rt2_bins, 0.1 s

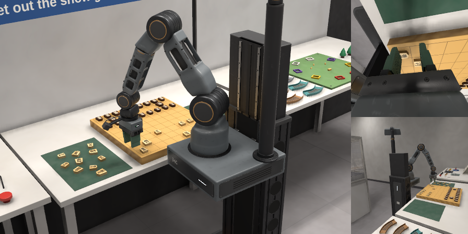R 228 -290 83, -1 0 -100, 9 -100 0, 41. Base. Camera 946 1176 968, -48 -76 -44, -84 55 -3

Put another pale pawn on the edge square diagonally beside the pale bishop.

0 144 116 127 129 128 130 144 128 128 128
